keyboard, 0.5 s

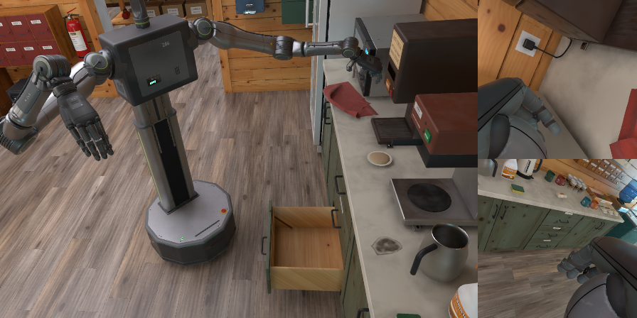R -490 600 874, 0 100 0, 63 0 -78, 114, tips 18 -13 147, 25 124 148, 5 125 149, -15 125 145, -33 123 122. L 599 905 1683, 15 91 40, -94 0 35, 26, tips 18 -25 148, 18 -87 150, 8 -52 88, -12 -48 78, -25 -47 71. Camera 1947, -6 63 78, 100 10 0

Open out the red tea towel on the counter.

R> f19 L> f19 w1 x1
